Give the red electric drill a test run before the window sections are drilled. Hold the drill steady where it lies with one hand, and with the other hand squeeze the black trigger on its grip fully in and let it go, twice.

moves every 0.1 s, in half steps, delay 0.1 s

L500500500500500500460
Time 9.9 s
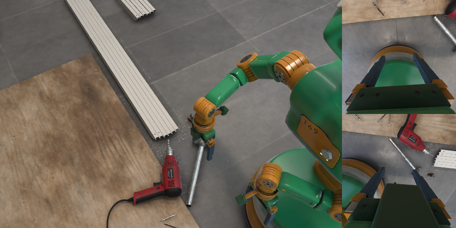C553 R518798435500600500449500586080e555729468 L559798379500600500448500585080e606744359

R494494497500500502500 L492494503499504506460
R485484492500502504500 L479486510501512514460
R475478491498504504500 L468480517500520520460
R471476491498506504500 L460474522500524524462
R467474489497506506500 L455472524499526528500
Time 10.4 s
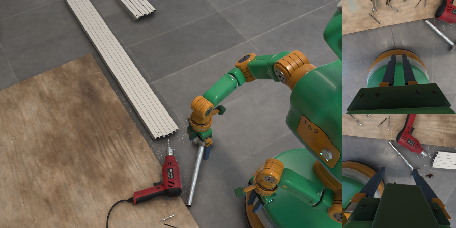C553 R514795434498600499450500587080e554729467 L554795381489599501458495590007e606744359

R465474486497506506500 L455472524501526528500
R465474486497506506500 L455470524501528528500
R465474488497506506500 L455466526501528530500
R463472488497506508500 L455466526499526530500
R463470488497506508500 L455468526499526528500
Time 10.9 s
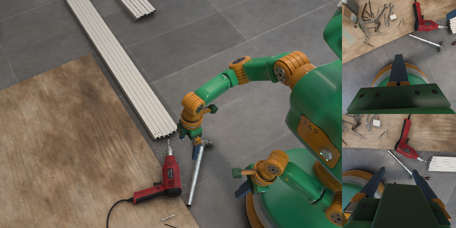C553 R504788431493600497455499589080e548728465 L541786388465593506484488598000e604744358

R463470488495506508500 L455468526501526528500
R465472488495506506500 L457468526501526528500
R465474488497506506500 L455468524501528530500
R463474488497506506500 L455466526501528530500
R463472488497506508500 L455466526501526528500
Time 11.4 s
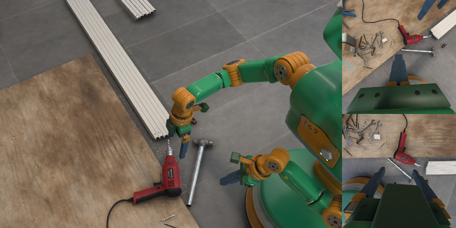C553 R493780427488599495461500592080e541727460 L528777396443580518514488598000e601743354

R465472488497506508500 L457466526499526528500
R465472486497506508500 L459466528499526528500
R465470486497506506500 L461466530501528530500
R465470488497506506500 L461466530501528530500
R465470488497506508500 L461464528501526528500
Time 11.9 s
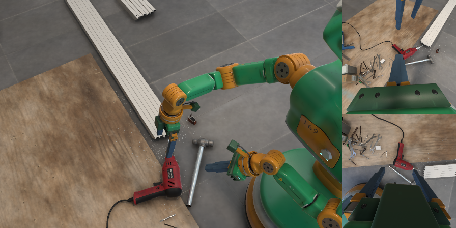C553 R484773424483598493466500594080e537725456 L518769403432566532538495592000e597741351

R465472488497506508500 L461464528501526528500
R465472488497506506500 L461466528501528528500
R465472488497506506500 L461466528501528530500
R465472488497506508500 L463466528501526530500
R469474491497506508500 L468470523499522526500
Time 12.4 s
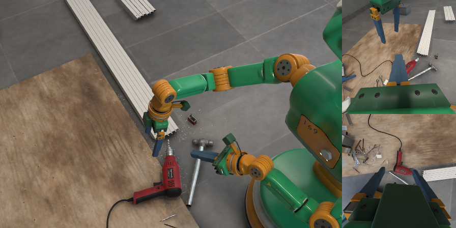C553 R475766421478597492471501596080e531722451 L507760411427547549559508580000e590737347

R475478491497504506500 L474474517500518520500
R486486495 L483482510501512512500
R496494498500502502500 L494492503
R500498500
hold
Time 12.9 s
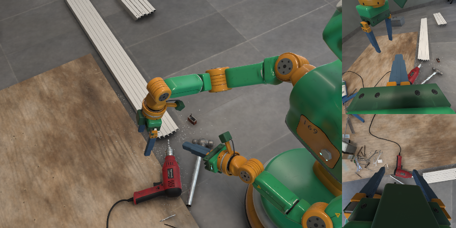C553 R470762420475596492474502597080e528719448 L502755414428538558567516573000e584732346

hold
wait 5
R502504498 L502504498
R502512498e500514500 L502512498e496510496
R502522500e500526500 L502522500e494520495
R502528500e500534500 L502530500e496532498
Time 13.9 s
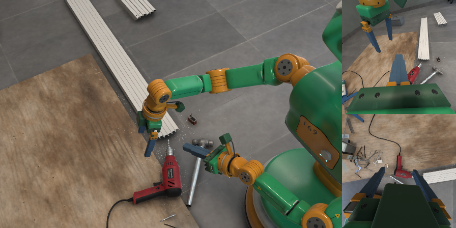C553 R470764420475596492474502597080e528721448 L503757414428538558567516573000e584733345

R502536500e500540500 L502536500e500538500
R502544500e500544500 L502546500e500542502
R502552500e502546500 L502552500e502544504
R500550500e502546498 L502550500e502544504
R500544500e500544498 L500544500e500542502
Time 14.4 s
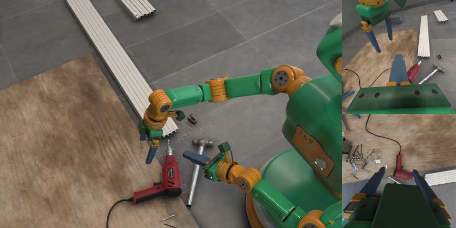C553 R470776420475596492474502597080e529731448 L503769414428538558567516573000e584744345

R502540500e500542500 L500540500e498540500
R502538500e500542500 L502540500e498540500
R502540500e500542500 L502542498e500542500
R500540498e500542500 L500540498e500542500
R500542500e500542500 L500540500e498542500
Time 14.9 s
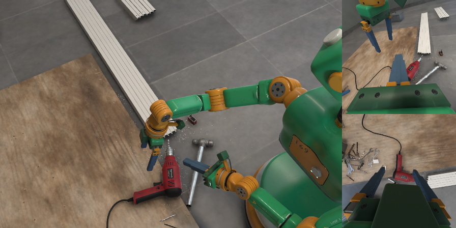C553 R470787420475596492474502597080e529743448 L503781414428538558567516573000e584755345

R502542500e500544500 L502542500e498542500
R502540500e500544500 L502542500e500542500
R500542500e500544498 L502542500e500542500
R500540500e500542500 L500540500e500542500
R502540500e500542500 L500542500e500542500
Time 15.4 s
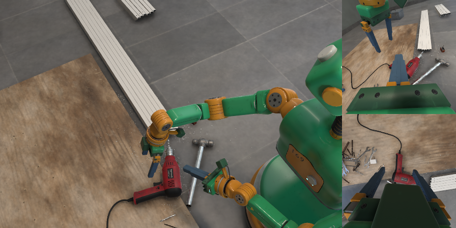C553 R470799420475596492474502597080e529754448 L503792414428538558567516573000e584766345

R502542500e500544500 L502544500e500542500
R500544498e500544498 L502544500e500542500
R500540500e500542500 L500538500e500542500
R502540500e500542500 L500540500e500542500
R502540500e500544500 L502542500e500542500
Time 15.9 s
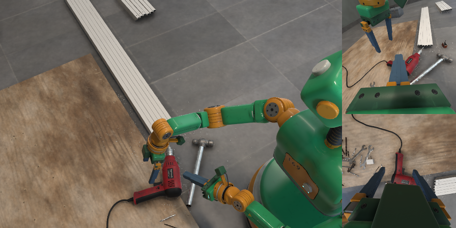C553 R470810420475596492474502597080e529766448 L503804414428538558567516573000e584778346

R500542500e500544500 L502542498e500542500
R500542500e500542500 L500540498e500542500
R500542500e500542500 L500542500e498540500
R500538500e500542500 L500540502e498540500
R502538500e500542500 L500540500e500542500
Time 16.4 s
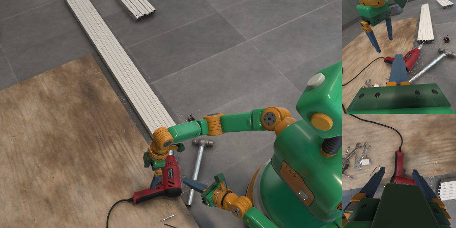C553 R470822420475596492474502597080e529777448 L503815414428538558567516573000e584789345

R502536500e500542500 L502536500e500542498
R500530500e498538500 L502530500e498540498
R500520498e498528500 L500520500e498528498
R500510498e500514500 L500510500e500514500
Re500502500
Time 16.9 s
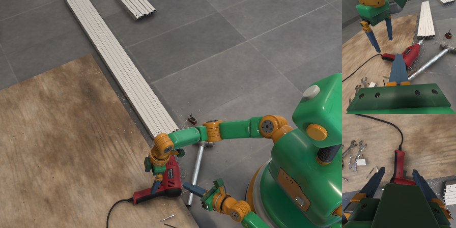C553 R470830420475596492474502597080e528787448 L503823414428538558567516573000e583799345

hold
hold
hold
R502502500
R502508500e502512498 Le498506498
R500518500e500522498 L500498500e496514496
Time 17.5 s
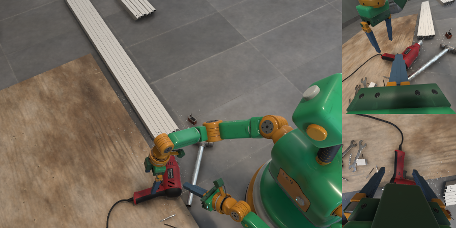C553 R470830420475596492474502597080e528787448 L503823414428538558567516573000e583800345

R500526500e500528500 Le495520493
R500530500e500532500 Le493524493
R500532500e500536500 Le493526493
R500532500e500534500 L500500500e493524493
R500526500e500528500 Le494520495
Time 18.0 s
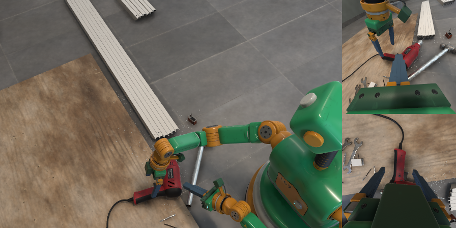C553 R470838420475596492474502597080e528795447 L503823414428539558567516573000e582805344

R502520500e502522500
R502510500 L500500500
hold
hold
R500500500
hold
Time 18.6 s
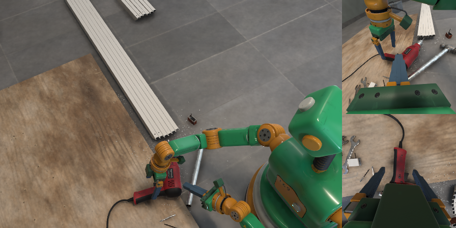C553 R470842420475596492474502597080e528799447 L503823414428538558567516573000e581808343

R500500500
R494528497
R486570495
R482582494
R482566494
R488540495
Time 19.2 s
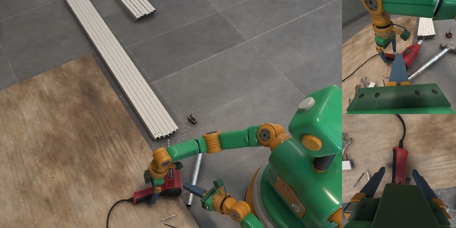C553 R468853419476597492474502597080e529801444 L503823414428539558567516573000e581808343

hold
hold
R500498500500500502460
R500500500500500502460
R500500500500500500460
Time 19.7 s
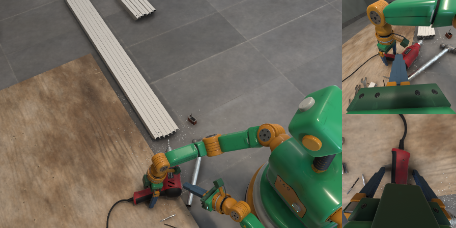C553 R467858418475596492474502596080e529802442 L503823414428538558567516573000e581808343

R500498500500500500475
hold
R500498500
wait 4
R498498500
hold
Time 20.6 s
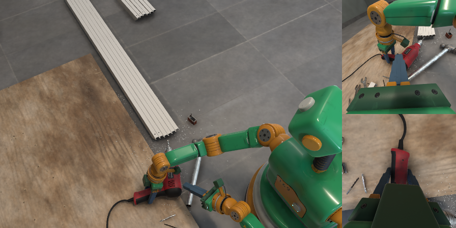C553 R467859418475596492474502596044e529802443 L503823414428538558567516573000e581808343

hold
R501496494
R503496490
R507498487
R509500487
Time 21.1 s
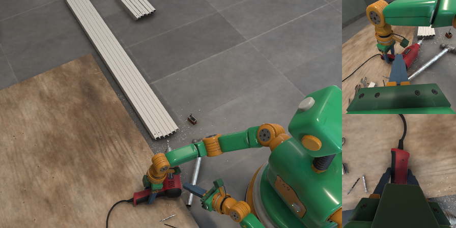C553 R467858417474596491473502596044e529803442 L503823414428538558567516573000e581808343

R507498489
R505498490
hold
R502498498
hold
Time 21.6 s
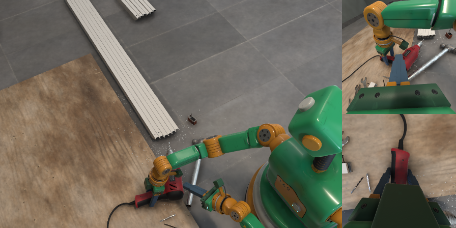C553 R468858415475596491473502596044e530803442 L503823414428538558567516573000e581808343

hold
hold
Le489484487
Le478468476
Le475460473
Le476456477
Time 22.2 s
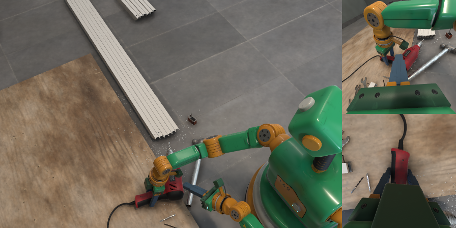C553 R468858415475596491473502596044e530803442 L502823414428538558567516573000e579805341

L502500500e478458484
L498512504e486476499
L491526509
L487536513
L484540515498500498500
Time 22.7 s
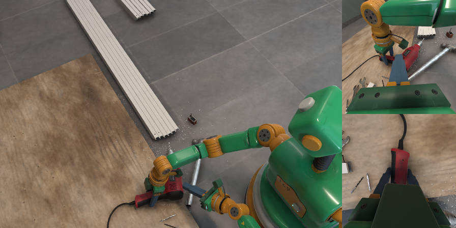C553 R468858415475596491473502596044e530803442 L501826415428538558567516573000e574798339

L484542517
L484544517
L487538513498498500500
L489530509
L494526503
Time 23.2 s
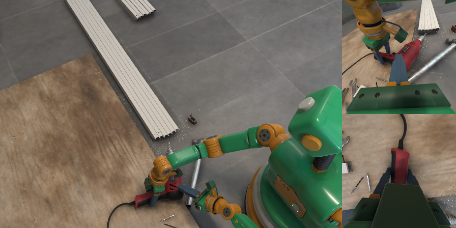C553 R468858415475596491473502596044e530803442 L497838419428540557566516573000e574802351

L496522500
L498518498
L498514498
L498514498
R500500498498500498536
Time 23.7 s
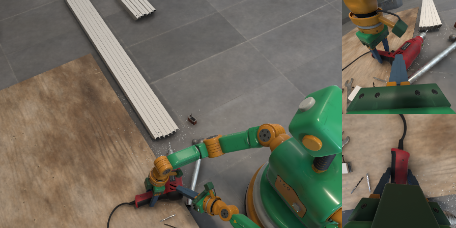C553 R468858415474596492473501596044e530804442 L496841420428539557566516573000e575803353

hold
hold
hold
hold
hold
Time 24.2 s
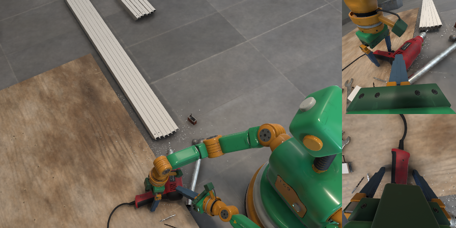C553 R468858415475596491473502596080e529803441 L496842420427538557566516573000e575804353

hold
hold
hold
R502502502
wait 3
R515496508502510500500
R531492515504520500500
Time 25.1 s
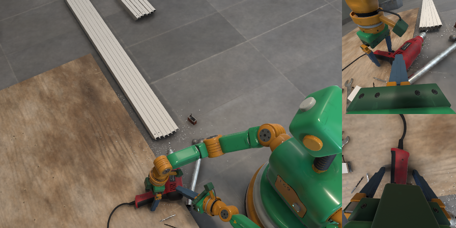C553 R469858415475596491474502597080e530803442 L496842420427538557566516573000e575804353

R536492518504522500500
R534496518502522498500
R521498510502514498500
hold
R502502500
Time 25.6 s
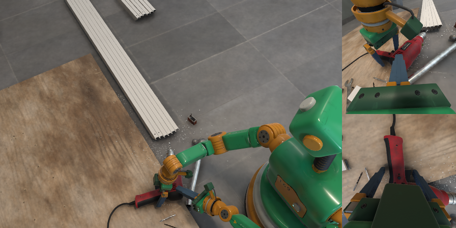C553 R476857419473596498490499600080e534807447 L496842420427538557566516573000e575804353

R502502500500500498462
hold
hold
hold
R500500502500500500500
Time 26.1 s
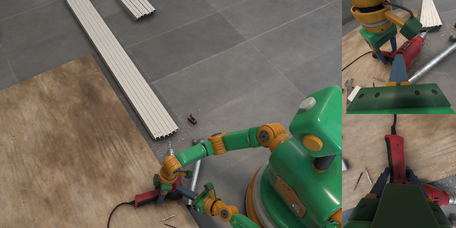C553 R476857419474597498490499600053e534807447 L496842420427538557566516573000e575804353

hold
hold
hold
hold
hold
